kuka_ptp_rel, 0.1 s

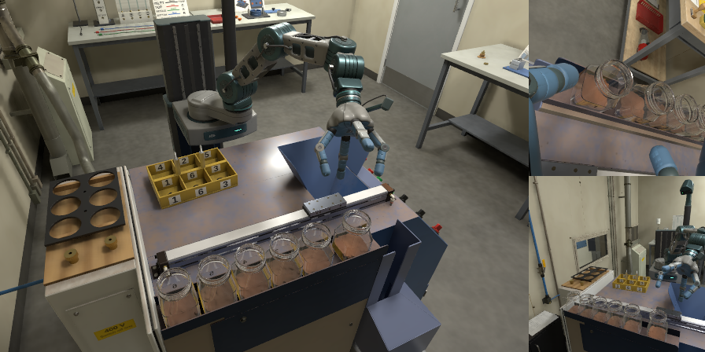R joints -32 9 36 62 44 33 97, 821 136 217, 71 -33 -62, -42 -91 0, 102, tips 0 -59 158, 124 0 138, 0 62 158, -124 0 138. Torso joints 595. Base. Camera 1311 -326 696, -71 34 -62, 42 91 1

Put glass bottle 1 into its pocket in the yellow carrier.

PTP_REL {A1 0.46, A2 -0.07, A3 1.98, A4 -0.80, A5 -0.49, A6 -2.14, A7 0.71}
GRIP(82.1)
SET_middle({middle_x 0.0, middle_y -3.7, middle_z 0.0})
